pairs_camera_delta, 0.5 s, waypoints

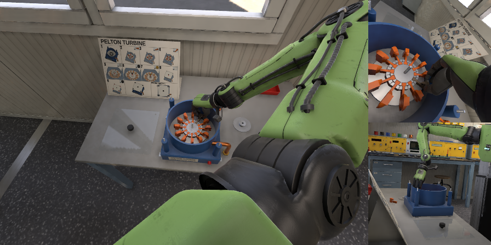R 76 -40 719, 7 45 89, -82 -49 31, 14, tips 15 32 125, 24 62 125, 6 62 125, -10 40 66. Base. Head -37 57. Camera 704, 0 -54 -84

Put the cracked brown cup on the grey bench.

position x=+0 y=+5 z=+9 grip=-1 thumb thumb_x=+0 thumb_y=+0 thumb_z=+0 index index_x=+0 index_y=-1 index_z=+0 middle middle_x=+0 middle_y=+0 middle_z=+0 ring ring_x=+0 ring_y=+0 ring_z=+0 | base forward=+0 left=+0 turn_left=+0.0
